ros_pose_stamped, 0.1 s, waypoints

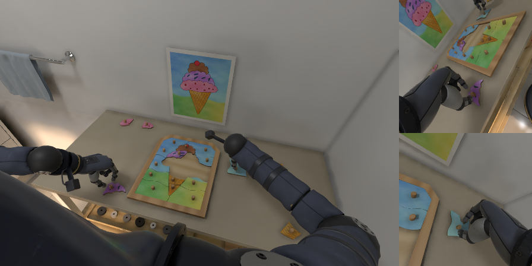R 572 -215 48, 0 0 -100, 94 -35 0, 11, tips 15 28 125, 15 66 126, 7 44 74, -10 40 66, -22 40 59. L 365 214 50, 0 0 -100, -87 50 -1, 9, tips 15 -30 125, 15 -64 125, 6 -44 74, -10 -40 66, -21 -40 59. Base. Camera 62 -170 656, 71 16 -68, 25 -97 4
right_pose: {position: {x: 0.5719, y: -0.2145, z: 0.0482}, orientation: {x: 0.820, y: 0.572, z: -0.003, w: 0.001}}
right_gripper: {position: 0.0115}
right_thumb: {thumb_x: 0.0152, thumb_y: 0.0283, thumb_z: 0.1249}
right_index: {index_x: 0.0152, index_y: 0.0655, index_z: 0.1256}
right_middle: {middle_x: 0.0067, middle_y: 0.0440, middle_z: 0.0742}
right_ring: {ring_x: -0.0099, ring_y: 0.0404, ring_z: 0.0658}
right_little: {little_x: -0.0215, little_y: 0.0396, little_z: 0.0590}
left_pose: {position: {x: 0.3648, y: 0.2138, z: 0.0504}, orientation: {x: -0.500, y: 0.866, z: -0.002, w: 0.001}}
left_gripper: {position: 0.0092}
left_thumb: {thumb_x: 0.0152, thumb_y: -0.0298, thumb_z: 0.1245}
left_index: {index_x: 0.0154, index_y: -0.0642, index_z: 0.1252}
left_middle: {middle_x: 0.0065, middle_y: -0.0439, middle_z: 0.0740}
left_ring: {ring_x: -0.0101, ring_y: -0.0397, ring_z: 0.0663}
left_little: {little_x: -0.0210, little_y: -0.0395, little_z: 0.0593}
base: {forward: 0.0000, left: 0.0000, turn_left: 0.000}

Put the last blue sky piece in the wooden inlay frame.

right_pose: {position: {x: 0.5717, y: -0.2148, z: 0.0486}, orientation: {x: 0.819, y: 0.574, z: -0.005, w: 0.002}}
right_gripper: {position: 0.0112}
right_thumb: {thumb_x: 0.0154, thumb_y: 0.0282, thumb_z: 0.1239}
right_index: {index_x: 0.0151, index_y: 0.0653, index_z: 0.1255}
right_middle: {middle_x: 0.0066, middle_y: 0.0442, middle_z: 0.0738}
right_ring: {ring_x: -0.0099, ring_y: 0.0405, ring_z: 0.0657}
right_little: {little_x: -0.0209, little_y: 0.0397, little_z: 0.0582}
left_pose: {position: {x: 0.3649, y: 0.2133, z: 0.0476}, orientation: {x: -0.500, y: 0.866, z: -0.002, w: 0.001}}
left_gripper: {position: 0.0093}
left_thumb: {thumb_x: 0.0149, thumb_y: -0.0289, thumb_z: 0.1246}
left_index: {index_x: 0.0154, index_y: -0.0650, index_z: 0.1261}
left_middle: {middle_x: 0.0064, middle_y: -0.0440, middle_z: 0.0739}
left_ring: {ring_x: -0.0101, ring_y: -0.0398, ring_z: 0.0664}
left_little: {little_x: -0.0216, little_y: -0.0396, little_z: 0.0588}
